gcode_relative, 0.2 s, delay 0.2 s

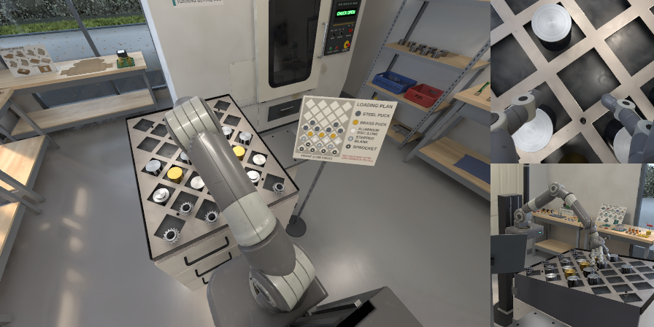R 849 24 133, 54 5 -84, 11 -99 2, 85, tips 0 -55 176, 30 125 157, 0 53 178, -30 125 156. Base. Head -27 48. Camera 11 122 797, 60 -31 -74, -45 -89 0

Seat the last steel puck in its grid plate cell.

G91 G1 X42.3 Y20.0 Z5.2 A0.3 B-1.5 C1.5 S85.7
